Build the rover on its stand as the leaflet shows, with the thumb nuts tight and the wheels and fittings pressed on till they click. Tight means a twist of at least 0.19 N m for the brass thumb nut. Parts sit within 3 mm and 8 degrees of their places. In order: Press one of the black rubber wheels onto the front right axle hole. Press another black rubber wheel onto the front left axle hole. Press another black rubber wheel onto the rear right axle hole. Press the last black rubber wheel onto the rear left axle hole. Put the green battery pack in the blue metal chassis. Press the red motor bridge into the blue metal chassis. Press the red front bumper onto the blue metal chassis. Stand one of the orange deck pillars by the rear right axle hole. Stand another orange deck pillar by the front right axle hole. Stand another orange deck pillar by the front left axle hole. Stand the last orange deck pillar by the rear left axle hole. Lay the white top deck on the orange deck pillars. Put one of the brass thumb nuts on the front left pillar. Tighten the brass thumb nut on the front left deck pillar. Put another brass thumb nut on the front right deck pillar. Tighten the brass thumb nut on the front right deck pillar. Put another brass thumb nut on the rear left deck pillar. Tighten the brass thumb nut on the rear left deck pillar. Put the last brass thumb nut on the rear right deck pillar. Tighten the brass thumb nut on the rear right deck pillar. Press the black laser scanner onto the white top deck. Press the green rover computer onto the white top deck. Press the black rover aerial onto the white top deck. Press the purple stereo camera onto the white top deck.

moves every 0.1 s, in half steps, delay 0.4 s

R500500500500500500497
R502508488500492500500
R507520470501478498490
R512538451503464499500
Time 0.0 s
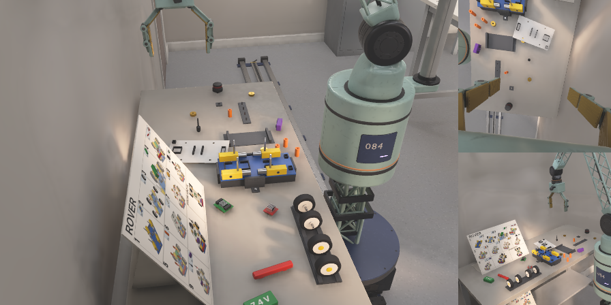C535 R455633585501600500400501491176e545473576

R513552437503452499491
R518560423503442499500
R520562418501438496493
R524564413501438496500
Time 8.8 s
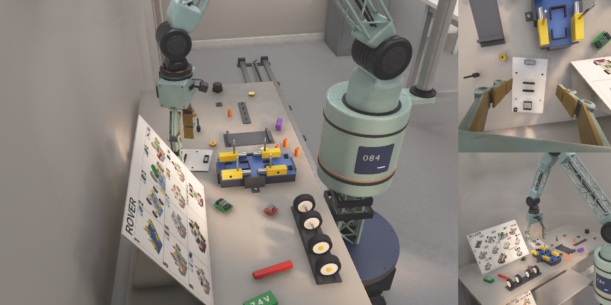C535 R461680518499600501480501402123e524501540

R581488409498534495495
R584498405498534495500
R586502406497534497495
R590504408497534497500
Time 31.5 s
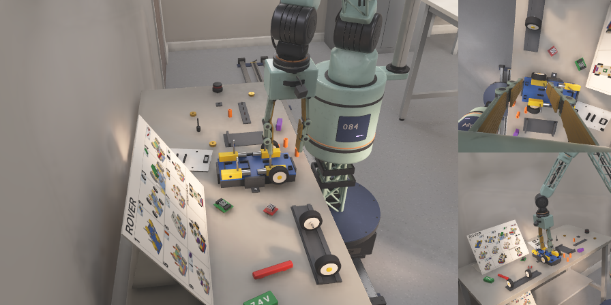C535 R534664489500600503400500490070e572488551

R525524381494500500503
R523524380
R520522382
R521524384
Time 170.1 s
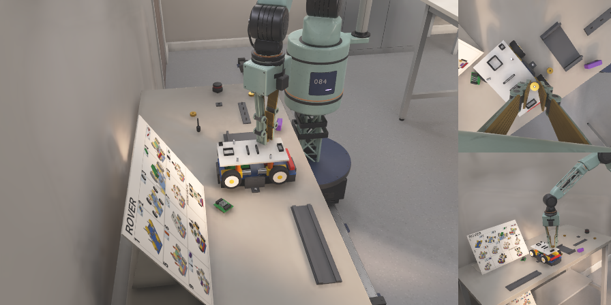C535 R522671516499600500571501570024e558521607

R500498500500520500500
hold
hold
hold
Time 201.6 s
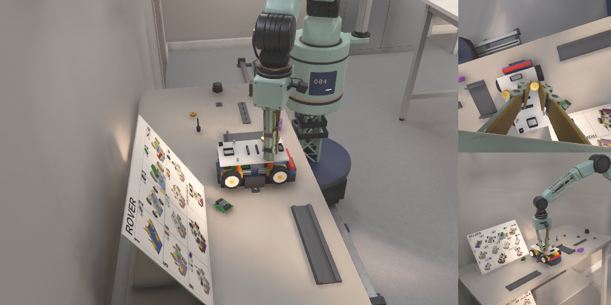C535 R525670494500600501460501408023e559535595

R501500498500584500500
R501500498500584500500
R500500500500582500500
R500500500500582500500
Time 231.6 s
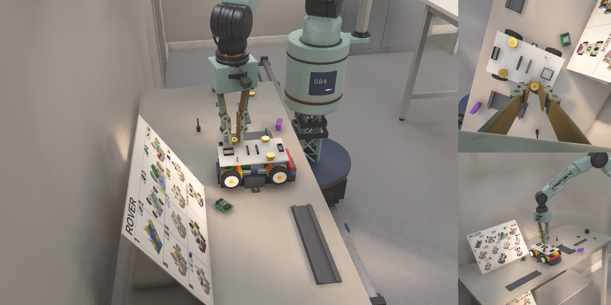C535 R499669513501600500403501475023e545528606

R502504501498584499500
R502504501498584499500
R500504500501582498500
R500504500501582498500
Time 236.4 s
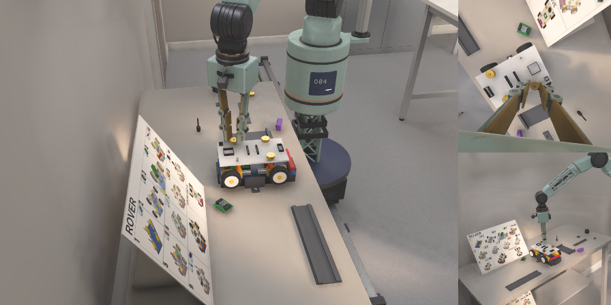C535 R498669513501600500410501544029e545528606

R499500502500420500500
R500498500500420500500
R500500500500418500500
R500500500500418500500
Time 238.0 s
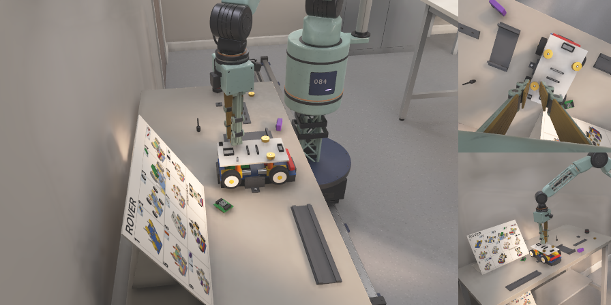C535 R499669513500600501540501408029e545528606

R500500500
hold
hold
R499502502500500500480
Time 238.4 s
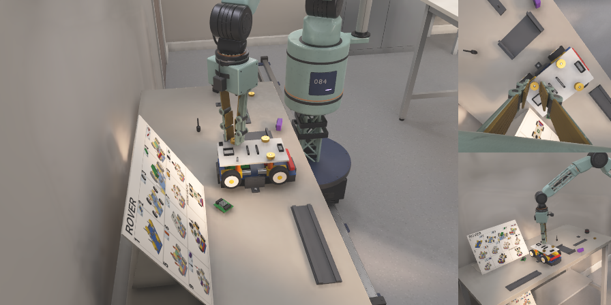C535 R499669513499600501573501431029e545528606

hold
hold
hold
R500500500500504500500
R500500500500528500500
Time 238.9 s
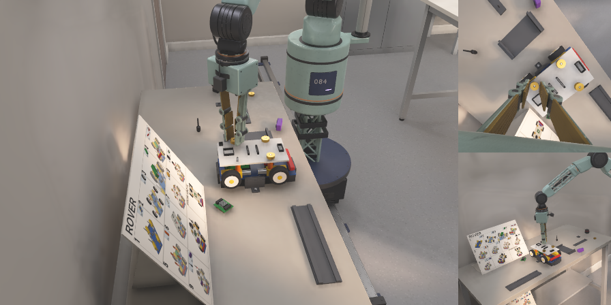C535 R499669513499600501572501431029e545528606

R500500500500560500500
R500500500500580500500
R500500500500584500500
R500500500500582500500
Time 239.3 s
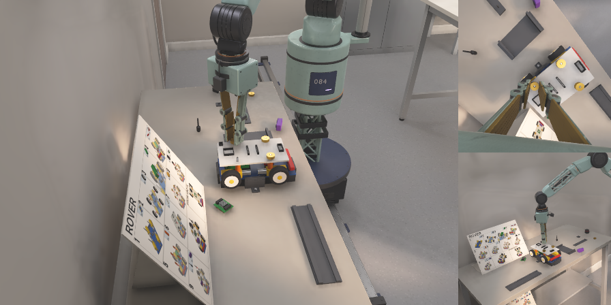C535 R499670514499600501570501429023e545528606

R498500499500582500500
R498500499500584500500
R498500499500582500500
R500500500500582500500
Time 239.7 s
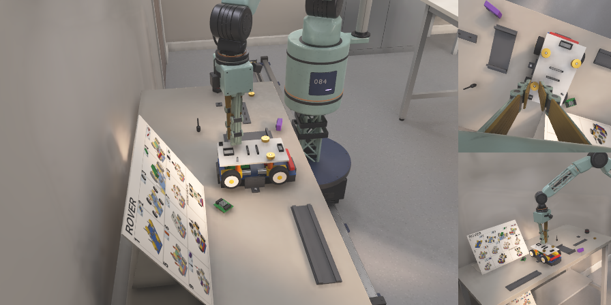C535 R499670513500600501520501402023e545528606

R500500500500584500500
R500500500500584500500
R500500500500582500500
R500500500500582500500
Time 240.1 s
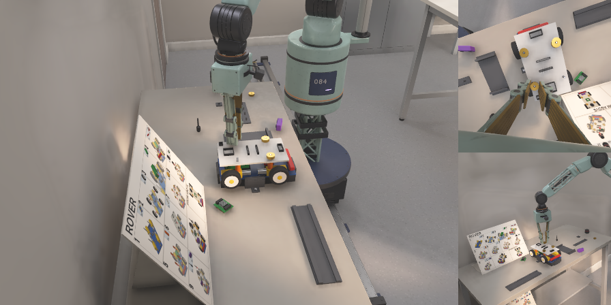C535 R499670513501600501459501409023e545528606

R500500500500582500500
R500500500500584500500
R500500500500582500500
R500500500500582500500
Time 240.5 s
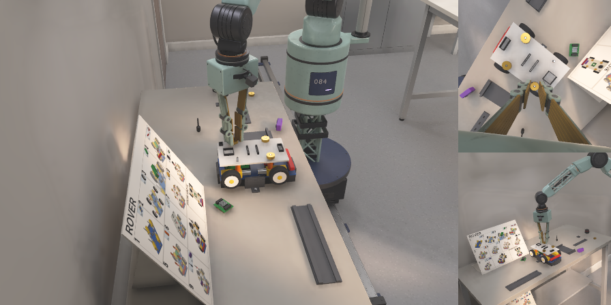C535 R499670513501600500417501444023e545528606

R500500500500582500500
R500500500500584500500
R500500500500584500500
R500500500500582500500
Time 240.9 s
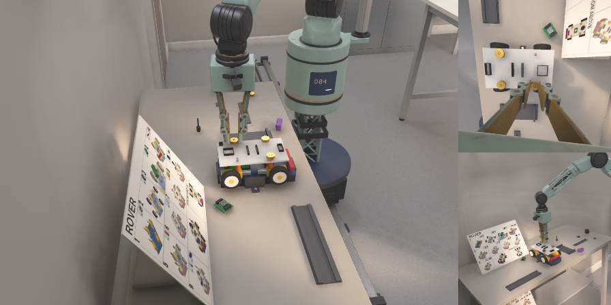C535 R498670513501600500400501510023e545528606

R500500500500582500500
R500500500500584500500
R500500500500584500500
R500500500500582500500
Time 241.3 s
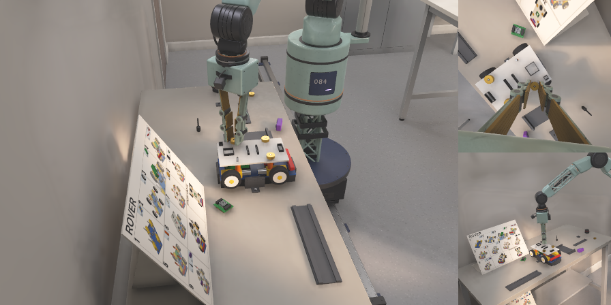C535 R498670513500600499425501566023e545528606

R500500500500582500500
R500500500500584500500
R500500500500584500500
R500500500500584500500
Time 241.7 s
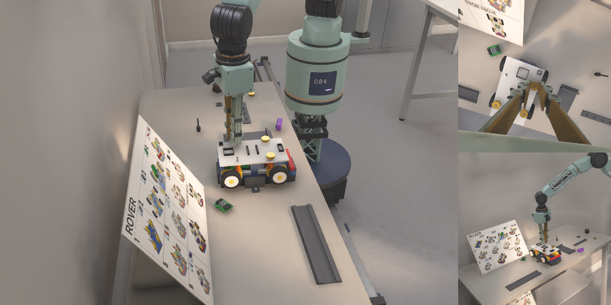C535 R498670513500600499478501597023e545529606

R500500500500582500500
R500500500498582499500
R500500500500582500500
R500500500500584500500
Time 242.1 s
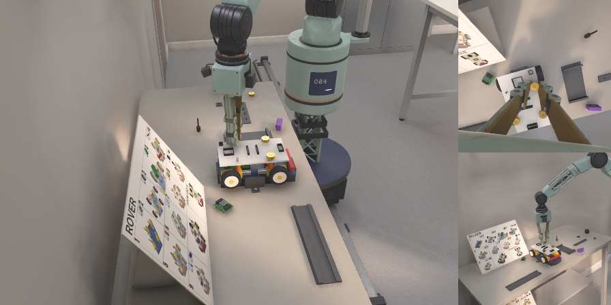C535 R498670514500600499539501592023e545529606

R500500500499584502500
R500500500499582502500
R501500498500582500500
R500500500500572500500
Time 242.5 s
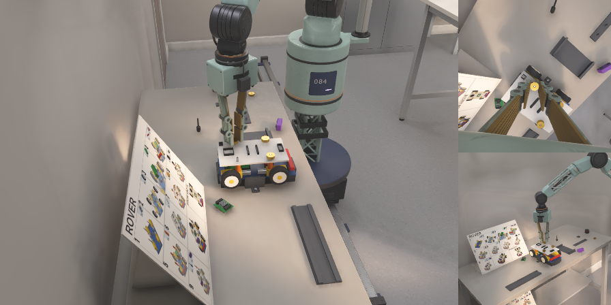C535 R499670514499600500585501553023e545529606

R500500500498550499500
R500500500498528499515
R498500499500512500506
hold
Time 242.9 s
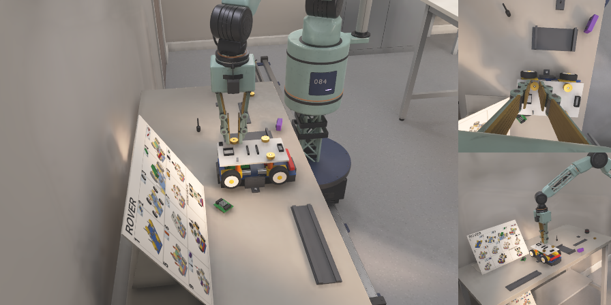C535 R499670514499600501600501494023e545529606

R500500500
R502500501500484500500
R502498501500452500500
R500496500500426500500
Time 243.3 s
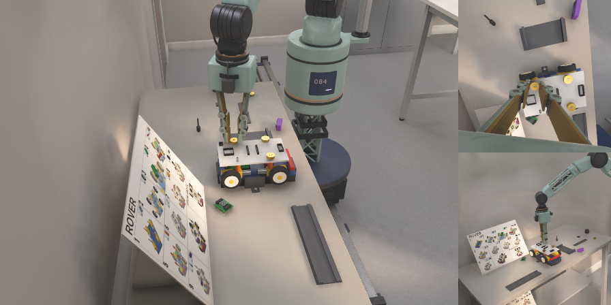C535 R499670513499600500597501475029e545528606

R500498500500418500500
R500498500500418500500
R500500500500420500500
R500500500500420500500
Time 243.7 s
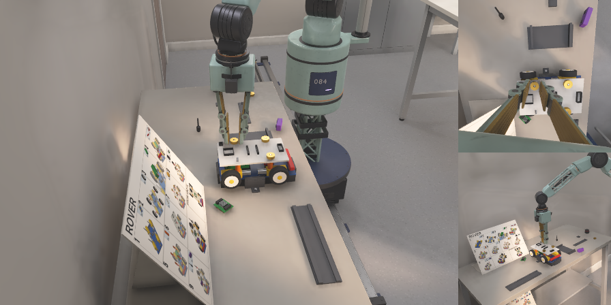C535 R499669514499600500600501498029e545528606

R500500500502420501500
R500500500502420501500
R500502500500420500500
R498502499500418500500
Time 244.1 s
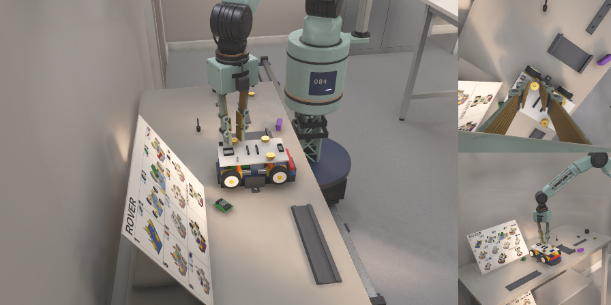C535 R499669514499600499583501556029e545528606

R500500500500418500500
R500500500500420500500
R500498500500420500500
R500500500500418500500
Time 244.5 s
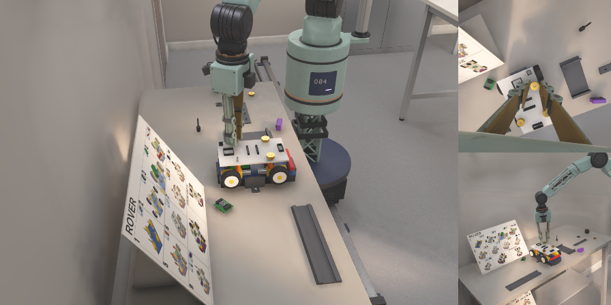C535 R499669514499600499536501593029e545528606

R500500500500418500500
R500500500500420500500
R500500500500420500500
R500500500500420500500
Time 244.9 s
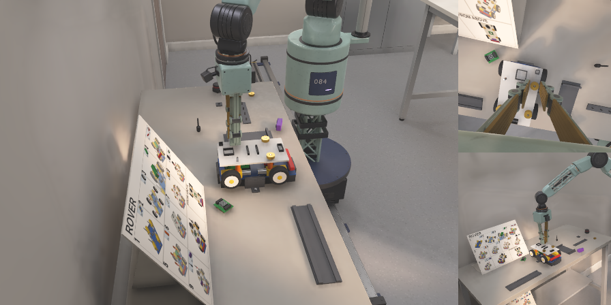C535 R498669513500600499476501597029e545528606

R500500500502420501500
R500500500502418501500
R501500498500418500500
R500500500500420500500
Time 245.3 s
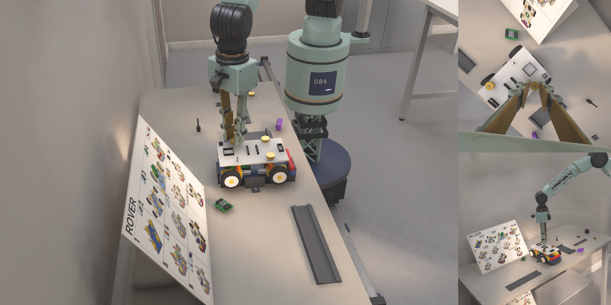C535 R498669513501600499425501566029e545528606

R500498500500420500500
R500500500500420500500
R500500500500418500500
R500500500500418500500
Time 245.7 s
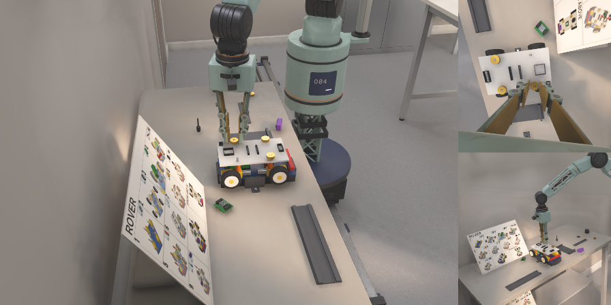C535 R498669513501600500402501518029e545528606

R500500500500420500500
R499500502500420500500
R500500500500420500500
R500500500500418500500
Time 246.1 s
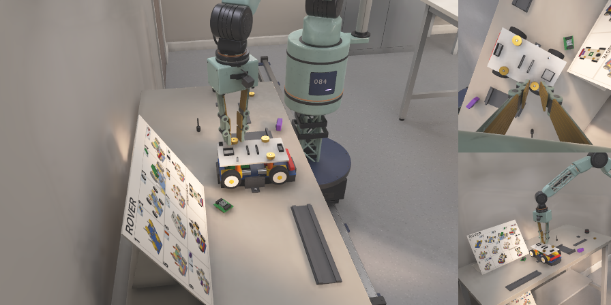C535 R499669513501600501412501452029e545528606

R500500500500418500500
R500500500500420500500
R500498500500420500500
R500500500500418500500
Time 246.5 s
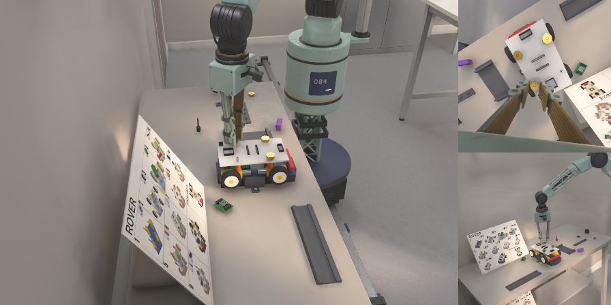C535 R499669513500600501449501414029e545528606

R500500500500418500500
R500502500500420500500
R500500500500420500500
R500500500500440500500
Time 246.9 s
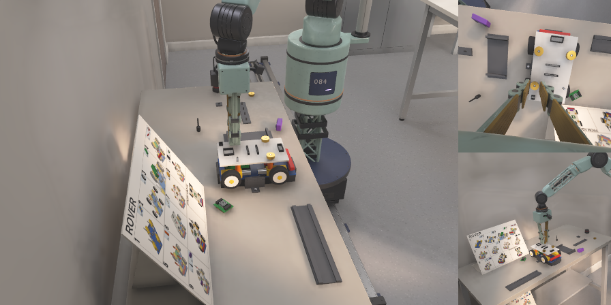C535 R499669513500600501507501400029e545528606

R500500500500472500500
hold
hold
R500500500500502500480
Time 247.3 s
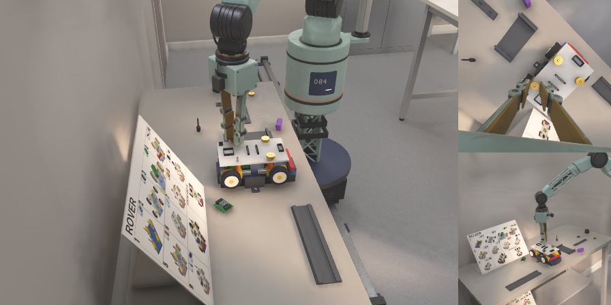C535 R499669513499600501563501422029e545528606

hold
hold
hold
hold
R500500500500522500500
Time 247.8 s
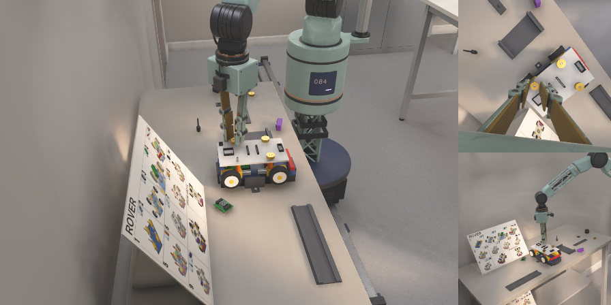C535 R499669513499600501572501431029e545528606

R500500500500556500500
R500500500500576500500
R500500500500582500500
R500500500500584500500
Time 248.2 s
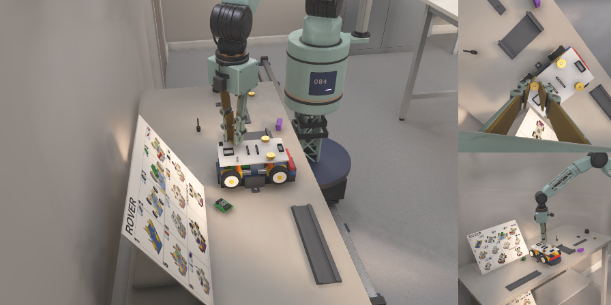C535 R499669513499600501572501430023e545528606

R500500500500584500500
R500500500500582500500
R500500500500582500500
R500500500500582500500
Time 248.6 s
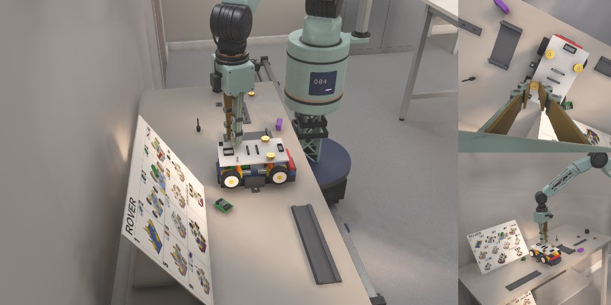C535 R499669513499600501530501405023e545528606

R500500500500582500500
R500500500500582500500
R500500500500584500500
R500500500500584500500
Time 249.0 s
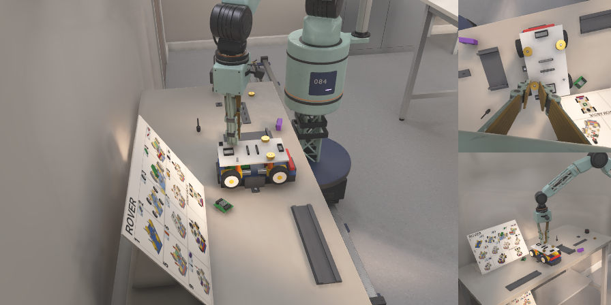C535 R499669513500600501469501405023e545528606

R501500498500584500500
R500500500499582502500
R500500500499582502500
R500500500500582500500
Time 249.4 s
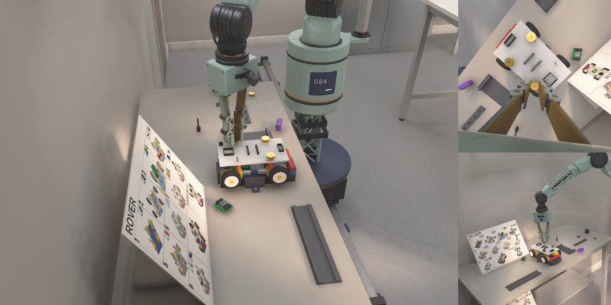C535 R498669513501600501419501441023e545528606

R498500499500584500500
R498500499500582500500
R500502500498582499500
R500500500498582499500
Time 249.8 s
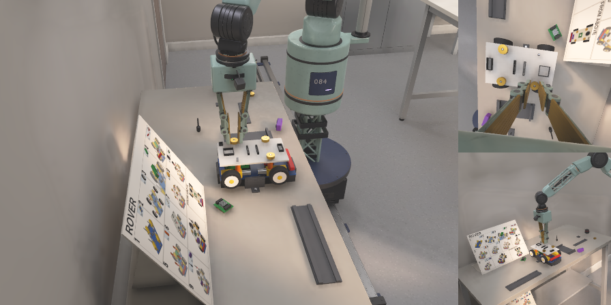C535 R499669513500600500400500499023e545528606

R500500500500584500500
R500500500500584500500
R500500500500582500500
R499500502500582500500
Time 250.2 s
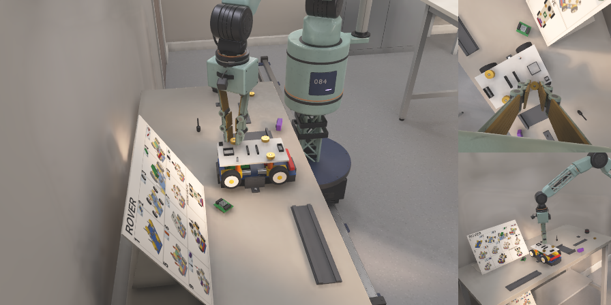C535 R499669514501600500418501558023e545528606

R499500502500582500500
R500500500500584500500
R500500500500582500500
R500500500500582500500
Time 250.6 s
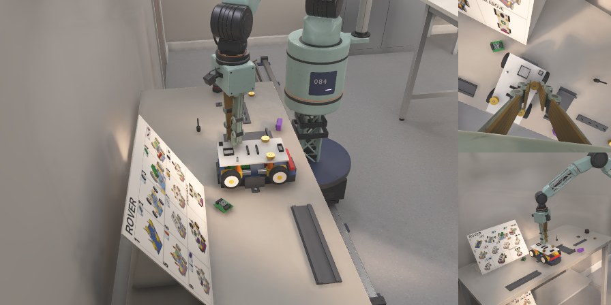C535 R499670514500600499468501595023e545528606

R500500500500584500500
R500500500500584500500
R500500500500582500500
R500500500500582500500
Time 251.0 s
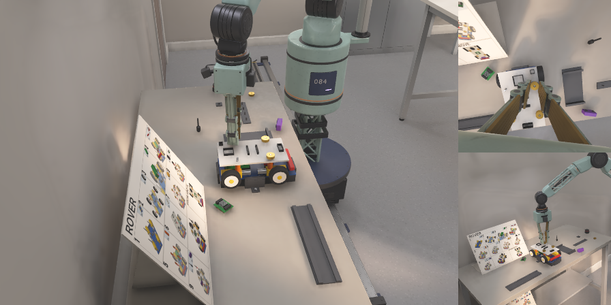C535 R499670514500600499528501596023e545528606

R500500500499582502500
R500500500499582502500
R500500500500582500500
R500500500498576499500
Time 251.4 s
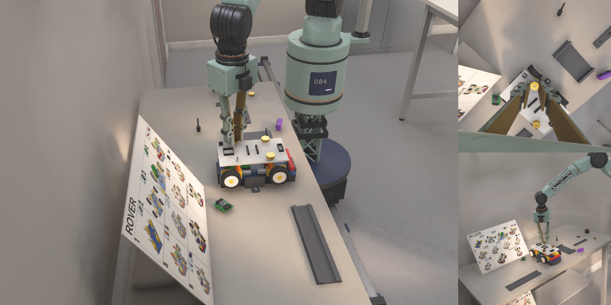C535 R499670514499600500579501561023e545529606

R500500500498556499500
R500500500500532500514
R500500500502514501506
hold
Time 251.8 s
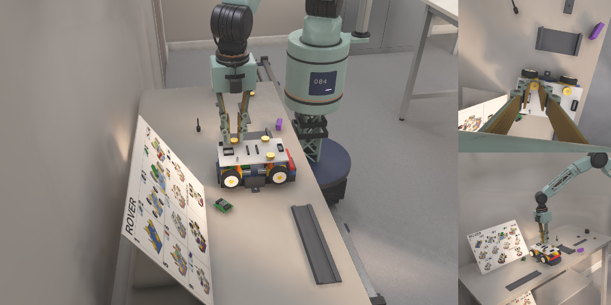C535 R499670514499600500600501504023e545529606

hold
hold
hold
R500500500500490500500
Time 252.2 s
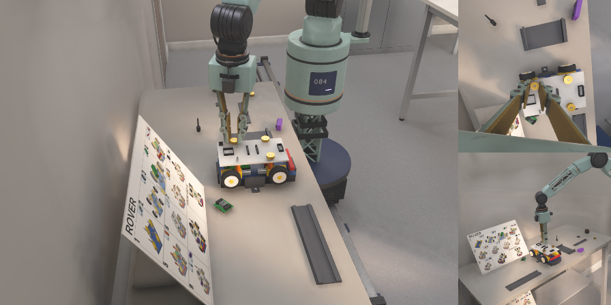C535 R499670514499600500597501475023e545528606

R500498500500460500500
R500498500500432500500
R500498500500420500500
R500500500500418500500
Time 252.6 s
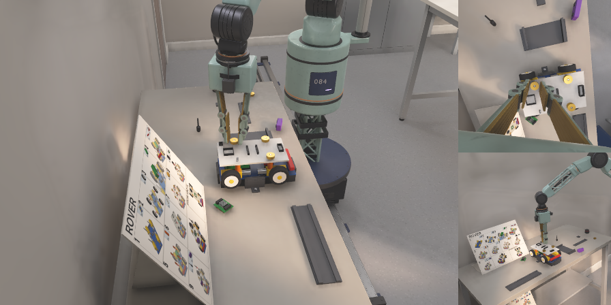C535 R499670514498600500597502476029e545528606

R500500500500418500500
R500500500501418498500
R500500500501418498500
R500500500500418500500
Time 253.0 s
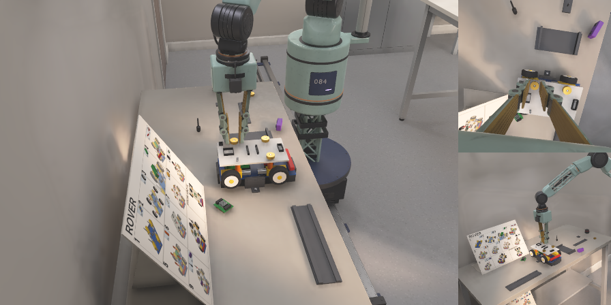C535 R499669514498600500599502510029e545528606

R500498500500420500500
R500498500500420500500
R497500501500420500500
R500500500500418500500
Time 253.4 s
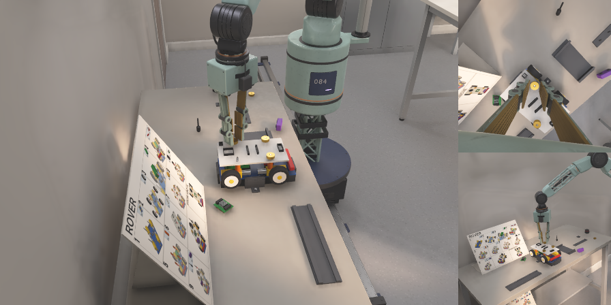C535 R499669514499600499576501566029e545528606

R500500500500418500500
R500500500500420500500
R500500500500420500500
R500502500500420500500
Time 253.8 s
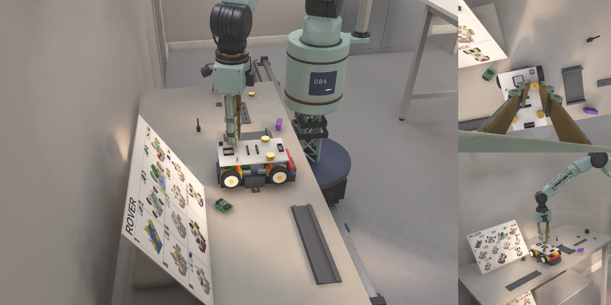C535 R498669514500600499517501599029e545528606

R500502500500418500500
R500500500500418500500
R500500500500420500500
R500500500499420502500
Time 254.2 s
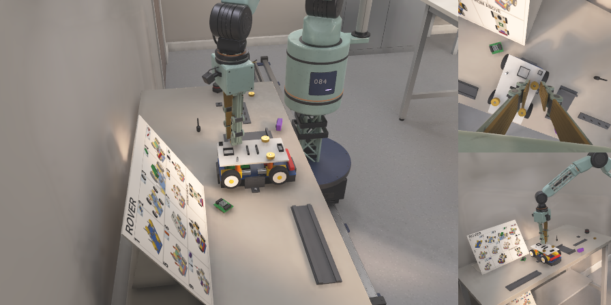C535 R498669514501600499458501591029e545528606

R500500500499420502500
R500498500502418501500
R500500500502418501500
R501502498500420500500
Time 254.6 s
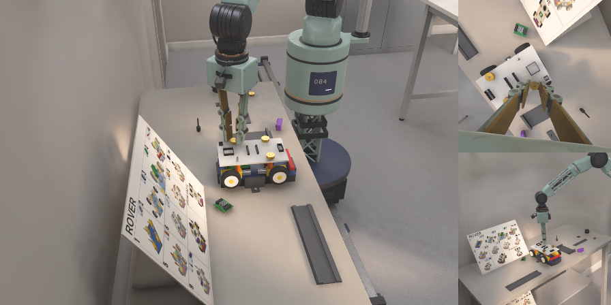C535 R498669514501600499413501550029e545528606

R500500500500420500500
R500500500500420500500
R500500500500418500500
R500500500500418500500
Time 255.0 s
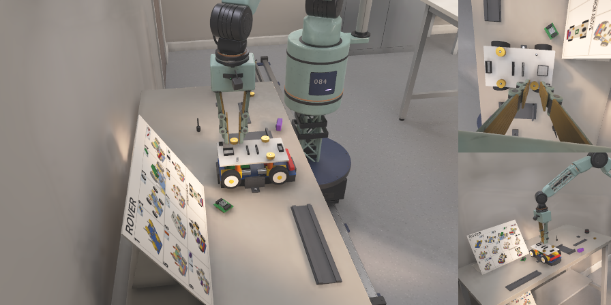C535 R498669513501600500400501491029e545528606

R500500500500420500500
R500500500500420500500
R500500500500418500500
R500500500500418500500
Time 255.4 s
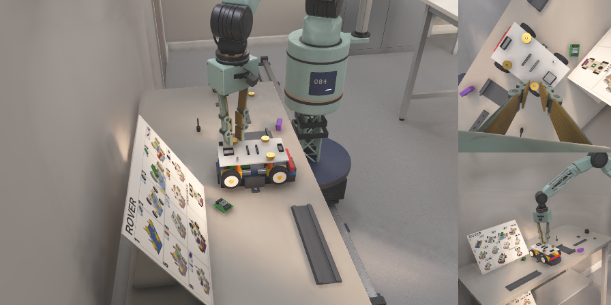C535 R499669513500600501419501442029e545528606

R500500500500418500500
R500500500500420500500
R500500500500420500500
R500500500500420500500
